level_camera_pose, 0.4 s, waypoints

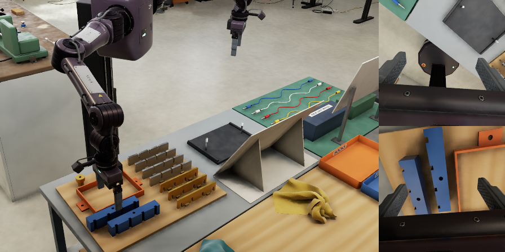R -211 853 961, 1 100 1, -59 0 80, 110. L 222 585 1596, 0 100 0, -26 0 -97, 110. Base. Camera 962, 2 52 85, 100 -5 0
R447713490501600501441500580110 L555646649500600500474500403110 B500500500

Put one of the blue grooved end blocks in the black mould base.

R447713490500600500439500579110
